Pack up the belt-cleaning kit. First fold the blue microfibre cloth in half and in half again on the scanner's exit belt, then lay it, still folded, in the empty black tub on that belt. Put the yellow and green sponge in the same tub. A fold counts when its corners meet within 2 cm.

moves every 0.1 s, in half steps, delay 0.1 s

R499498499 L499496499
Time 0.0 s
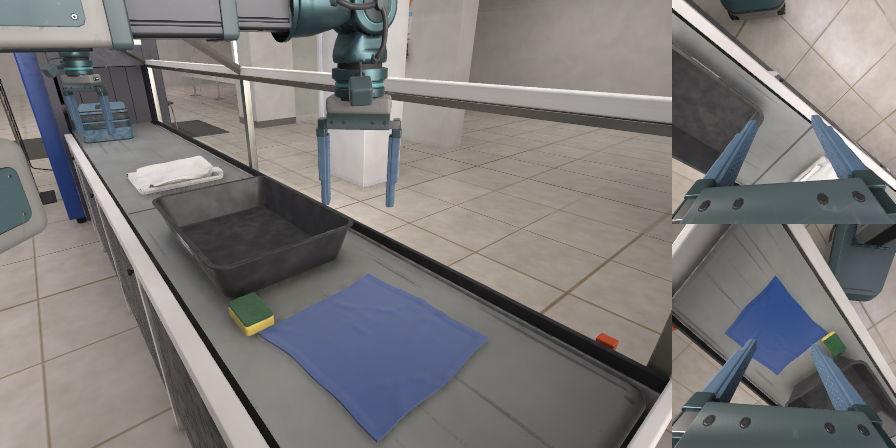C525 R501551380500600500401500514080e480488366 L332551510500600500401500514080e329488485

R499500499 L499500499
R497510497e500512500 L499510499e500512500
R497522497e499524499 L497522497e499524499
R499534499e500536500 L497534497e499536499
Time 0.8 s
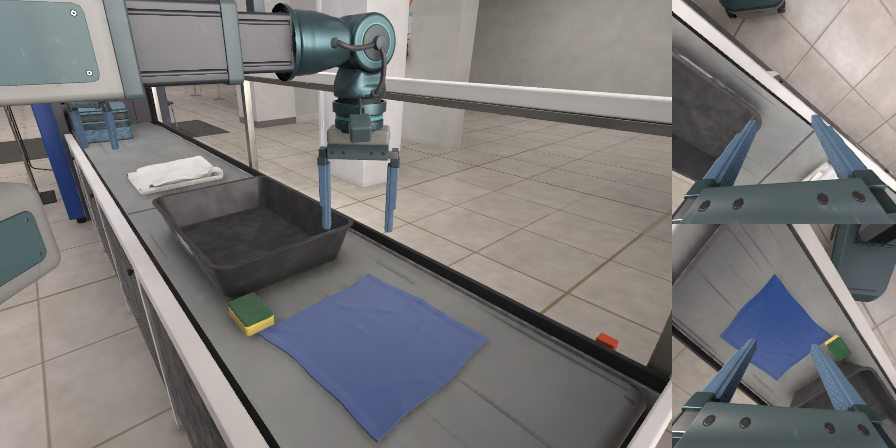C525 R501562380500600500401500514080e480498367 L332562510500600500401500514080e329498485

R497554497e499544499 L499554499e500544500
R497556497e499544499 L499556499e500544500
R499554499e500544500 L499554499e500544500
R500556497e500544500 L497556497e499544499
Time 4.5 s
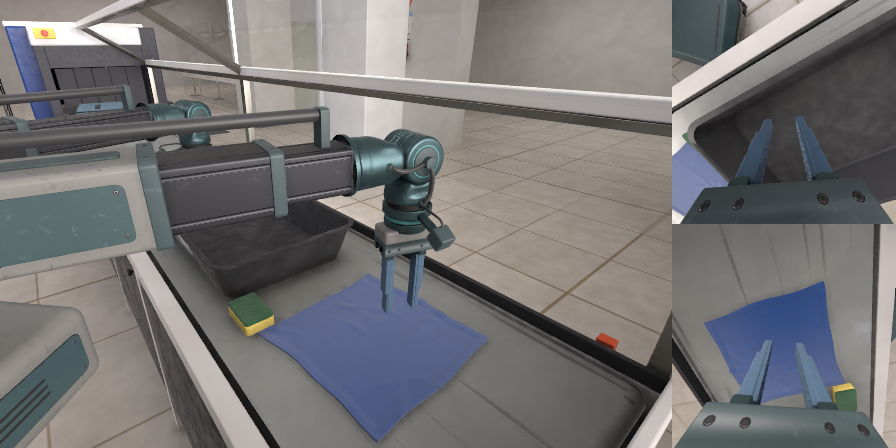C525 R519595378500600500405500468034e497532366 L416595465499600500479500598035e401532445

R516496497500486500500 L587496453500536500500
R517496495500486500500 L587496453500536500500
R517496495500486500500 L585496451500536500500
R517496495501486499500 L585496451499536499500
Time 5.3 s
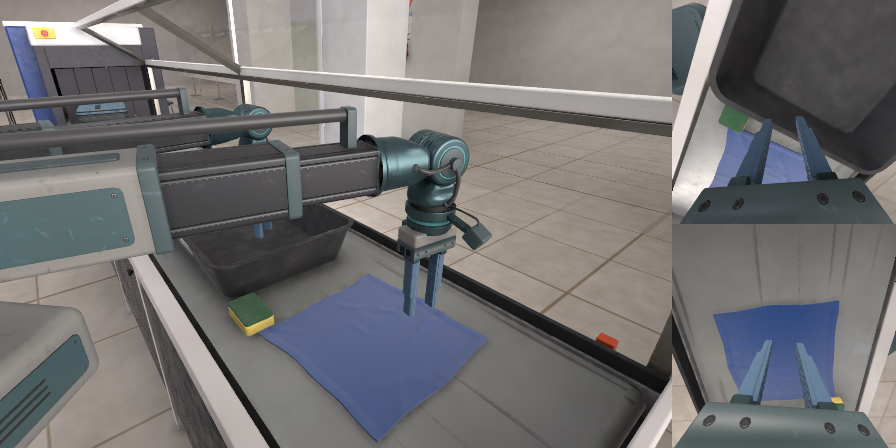C525 R527595377500600500414500449034e504532365 L454595445500600500533500594035e435532429

R517496495500486500500 L585496451499536499500
R517496495499486499500 L584496453499536499500
R516496497499488499500 L585496454501536499500
R516496497500488500500 L585496454501536499500
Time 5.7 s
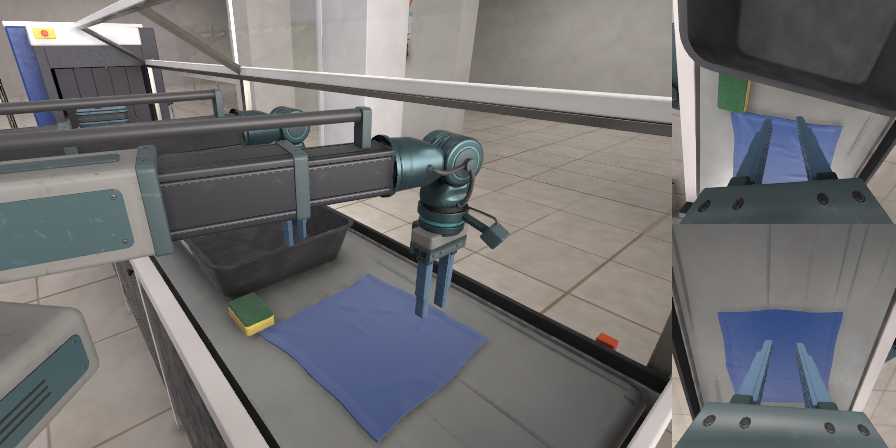C525 R531595376500600500420500440034e508532365 L473595435500600500558500582035e452532421

R513496497500490500500 L568496462500528500500
R509496498501492499500 L544496474500518500500
L519496486499510499500
hold
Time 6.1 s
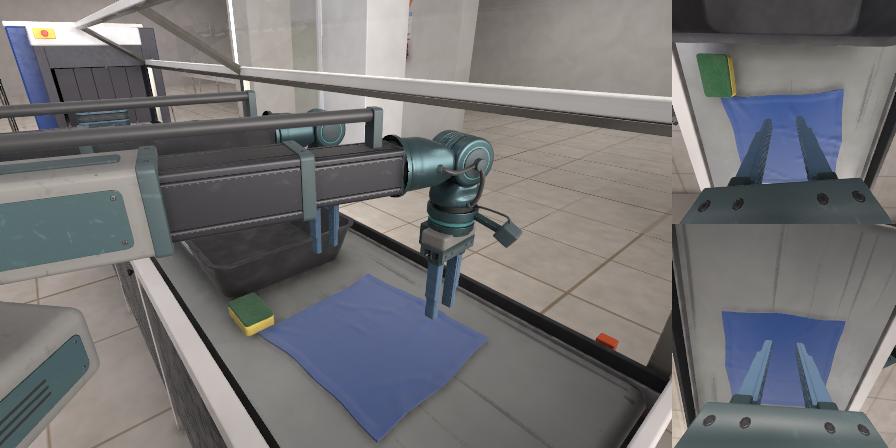C525 R535595376500600500425500434034e511532365 L488595428499600500574500568035e466532414

hold
hold
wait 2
R502496493500498500500 L490496501501498499500
R505496490500496500500 L483496502501496499500
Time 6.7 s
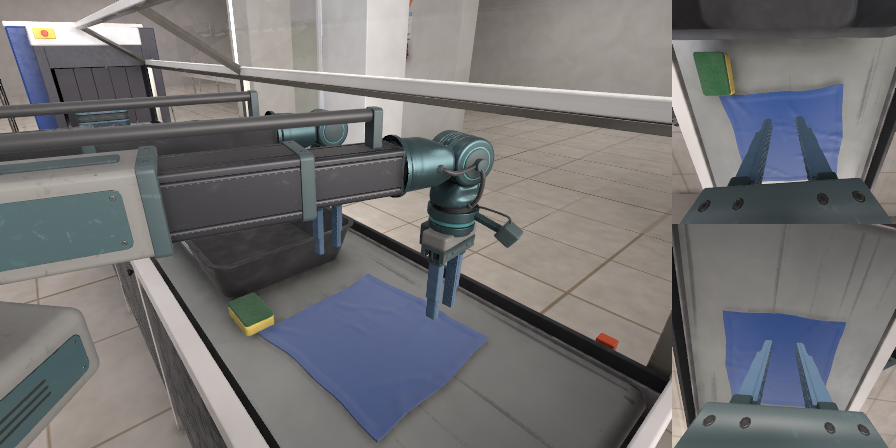C525 R535595376500600500425500433034e511532364 L489595427500600500575500566035e466532414

R503496492 L487496501500496500500
R500496497500498500500 L494496500
hold
hold
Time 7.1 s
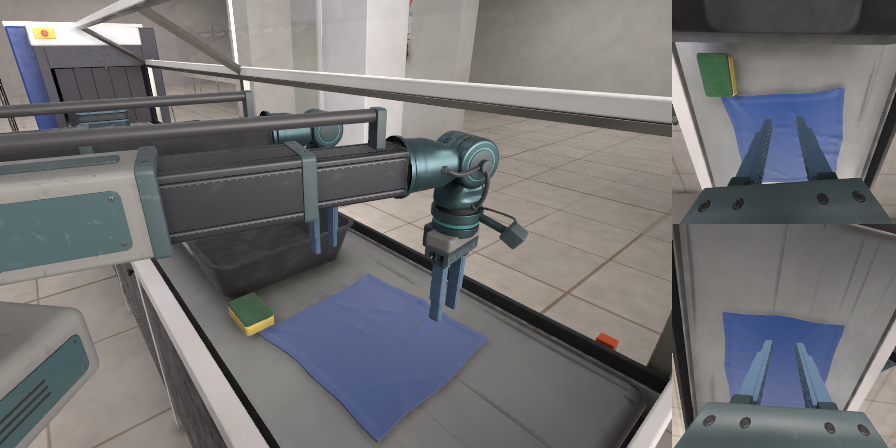C525 R536595374500600500427500432034e512532364 L487595427500600500573500568035e465532414

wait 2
R497498500 L499500499
R499508499e501512501 L499508499e503512500
R499522499e503526500 L499522499e503526500
R499536499e503538500 L497536500e503538500
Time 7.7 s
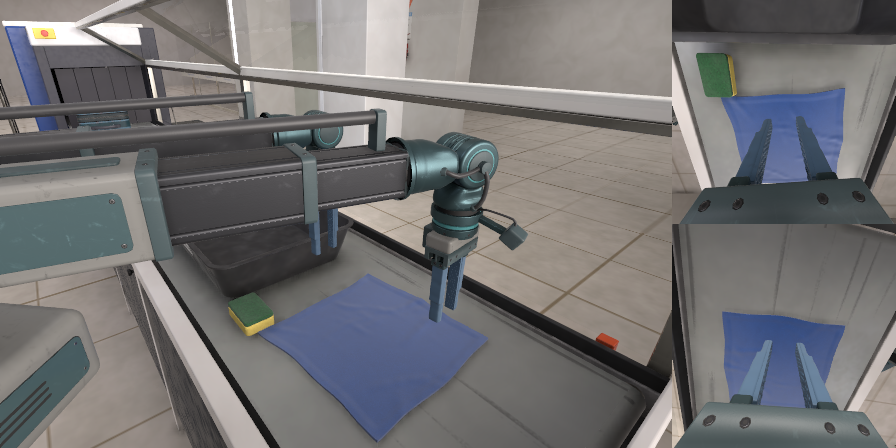C525 R536596374500600500427500432034e512533364 L487596427500600500573500568035e465533414

R497548500e503544500 L497548500e503544500
R499556499e503546500 L497556500e503546500
R499552499e503544500 L499552499e503544500
R499552499e503544500 L499554499e503544500
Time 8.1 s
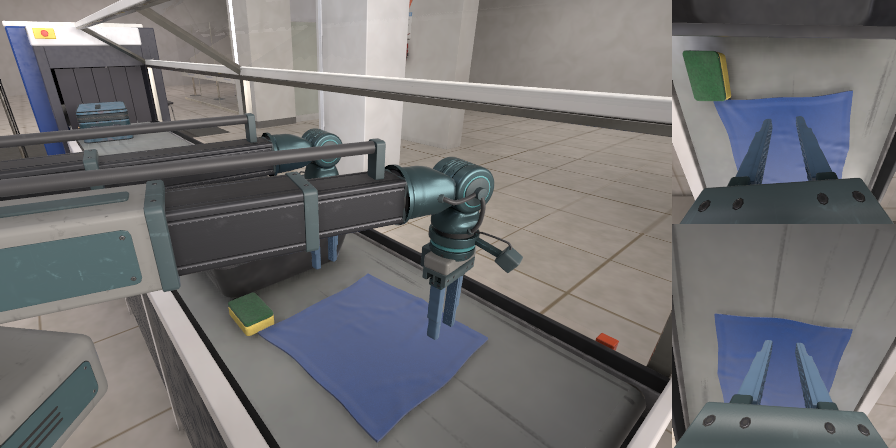C525 R536606374500600500427500432034e512543364 L487606427500600500573500568035e465543414

R497554500e501544501 L499554499e503544500
R497554500e501544501 L499554499e501544499
R499554499e503544500 L499554499e501544499
R499552499e503544500 L499552499e501544499
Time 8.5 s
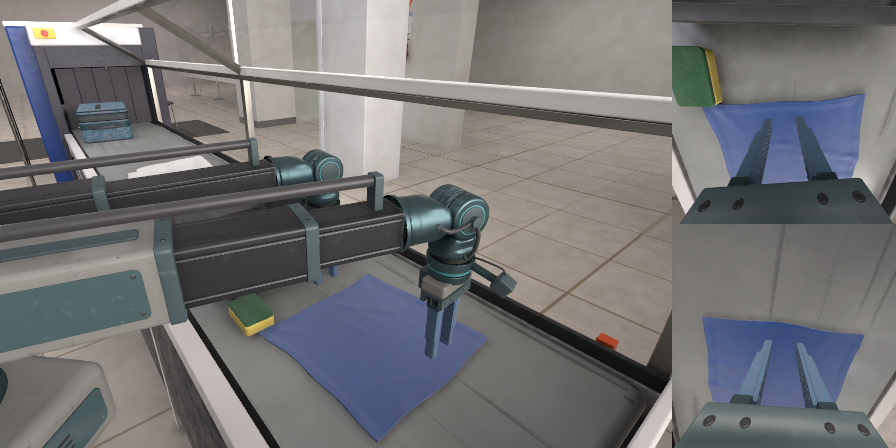C525 R536616375500600500427500432034e512553364 L487616427500600500573500568035e465553414

R499552499e501544499 L499552499e501544499
R499550499e500544500 L497552500e501544499
R499544499e500544500 L497544500e501544499
R499530499e500536500 L497532500e501536499
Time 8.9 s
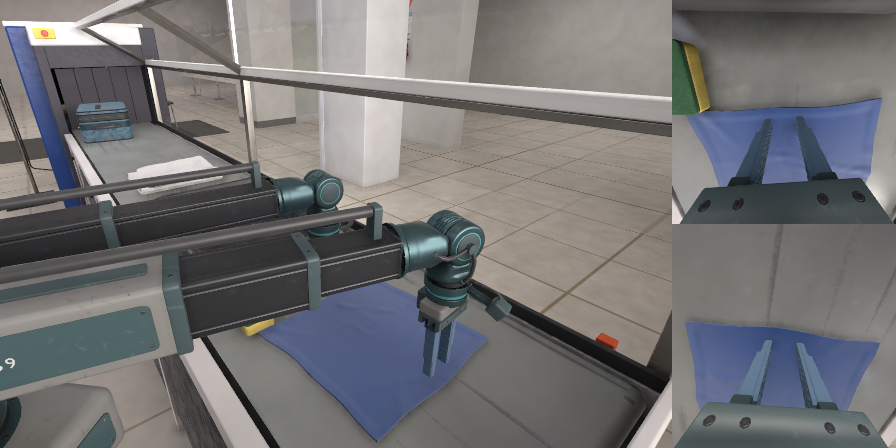C525 R536626374500600500427500432034e512563364 L487626427500600500573500568035e465563414

R497512500 L499512499
hold
L499494499500500500497
hold
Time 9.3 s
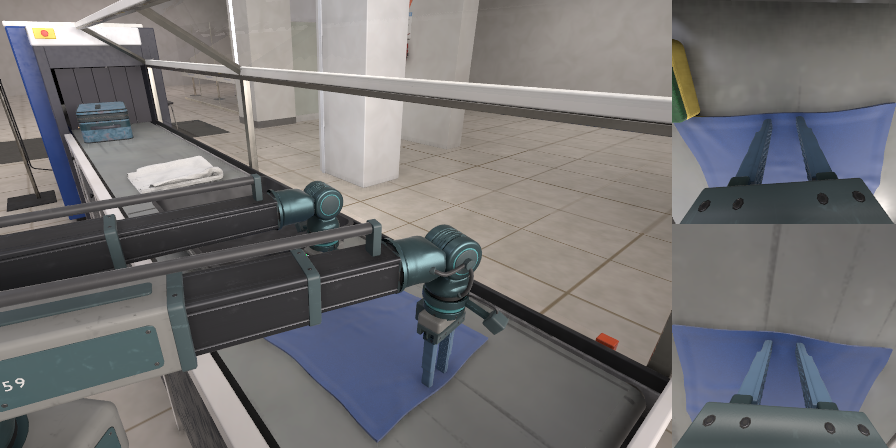C525 R536630375500600500427500432034e512567364 L487630427500600500573500568035e465567414

R499496499
L499496499500500500509
hold
hold
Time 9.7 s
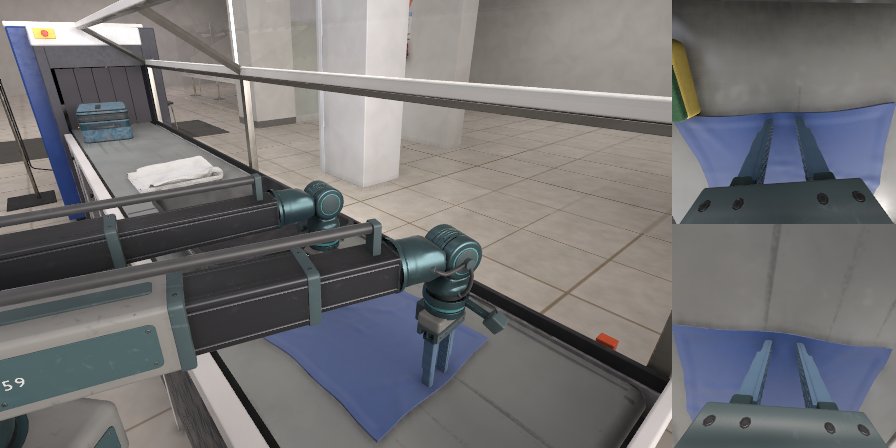C525 R536630374500600500427500432034e512567364 L487630427500600500573500568032e465567414

hold
hold
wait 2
R499500499 L497500500
R499502499 L497502500
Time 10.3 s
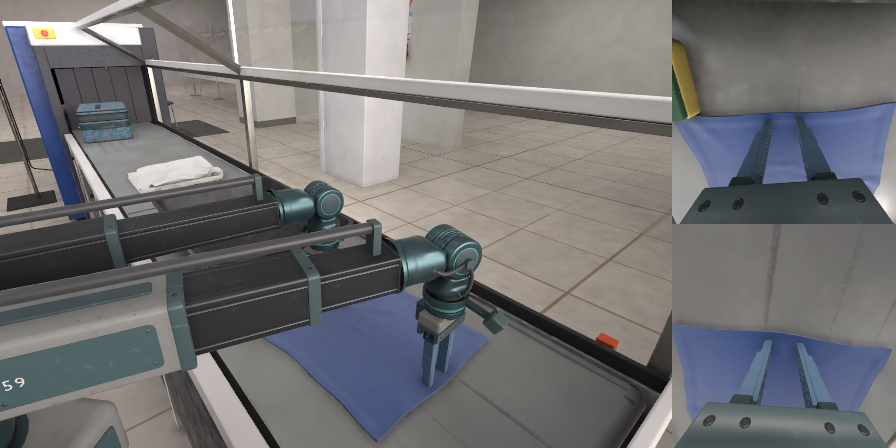C525 R536630374500600500427500432034e512567364 L487630427500600500573500568033e465567414

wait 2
R499498499500500500490 L499498499500500500490
R499498499500500500490 L499498499500500500490
R499498499500500500490 L499498499500500500490
hold
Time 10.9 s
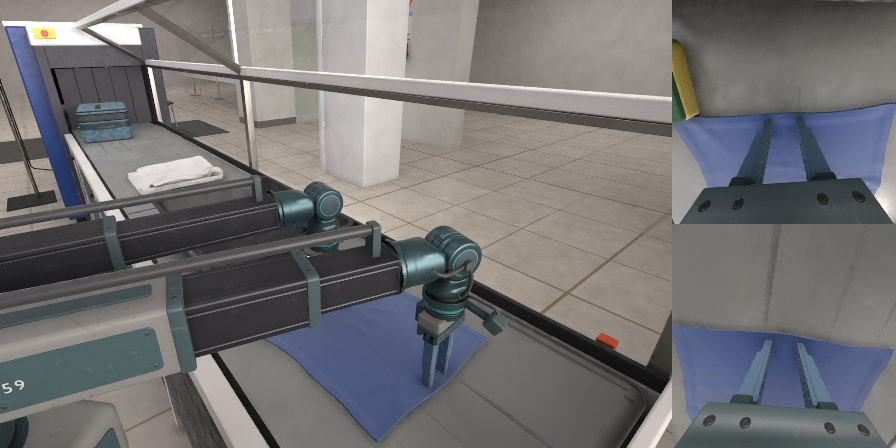C525 R536631374500600500427501432034e512568364 L487631427500600500573500568033e465568414

R499498499500500500490
R499498499500500500490 L499498499500500500490
R500498500500500500492 L500498500500500500490
R500498500500500500492 L499498501500500500492
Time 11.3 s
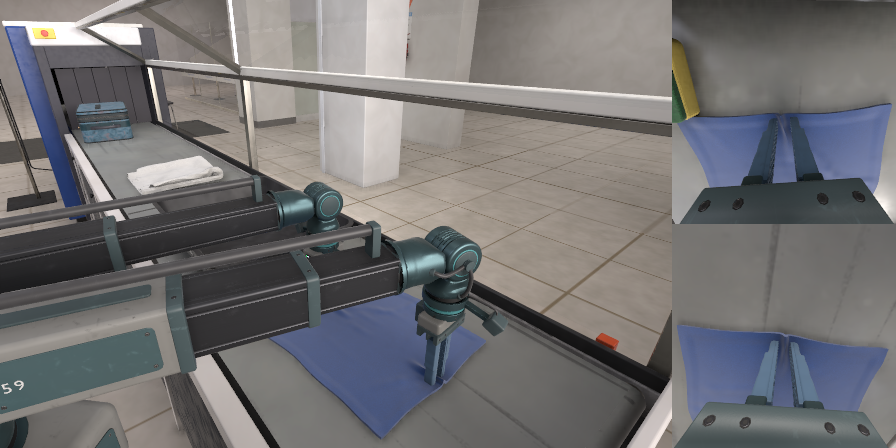C525 R536631374500600500427500432010e512568364 L487631427500600500573500568015e465568414

L499498501500500500492
hold
hold
hold
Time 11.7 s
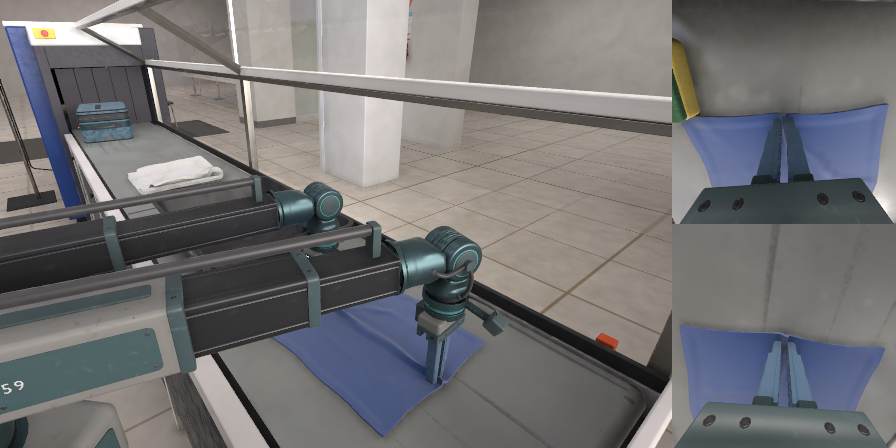C525 R535631374500600500427500432008e512568364 L487631427500600500573500568006e465568414

hold
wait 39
R501496501512500492500 L500496500512500492500
R503494503522500486500 L500494500523500487500
R505490506528498483500 L500490500528498483500
